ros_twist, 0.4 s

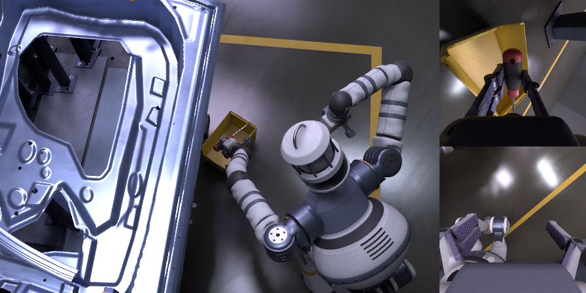R 321 -169 595, 0 0 -100, 0 -100 0, 120. L 690 33 158, 66 -6 -75, 75 0 66, 31. Camera -116 551 2283, 35 -21 -91, -61 -79 -5

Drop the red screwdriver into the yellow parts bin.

right_twist: {linear: {x: 0.000, y: 0.000, z: 0.000}, angular: {x: 0.00, y: 0.00, z: 0.00}}
right_gripper: {position: 0.120}
left_twist: {linear: {x: 0.001, y: -0.001, z: -0.001}, angular: {x: 0.00, y: 0.00, z: 0.02}}
left_gripper: {position: 0.058}
